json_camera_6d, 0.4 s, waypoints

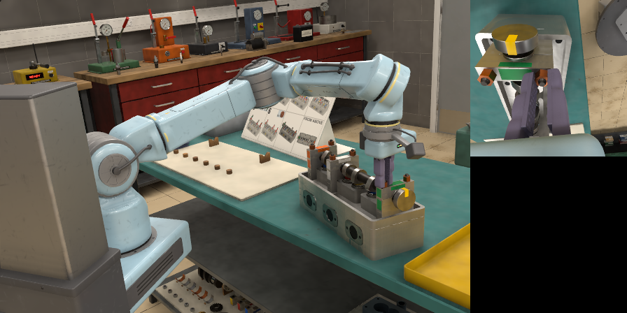R 285 46 951, 9 95 31, -82 25 -51, 12. Base. Camera 535, -9 -94 -32
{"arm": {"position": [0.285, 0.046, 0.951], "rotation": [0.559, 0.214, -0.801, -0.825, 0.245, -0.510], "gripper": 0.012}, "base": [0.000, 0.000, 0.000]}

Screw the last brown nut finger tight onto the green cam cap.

{"arm": {"position": [0.285, 0.044, 0.950], "rotation": [0.552, 0.216, -0.805, -0.829, 0.243, -0.503], "gripper": 0.027}, "base": [0.000, 0.000, 0.000]}
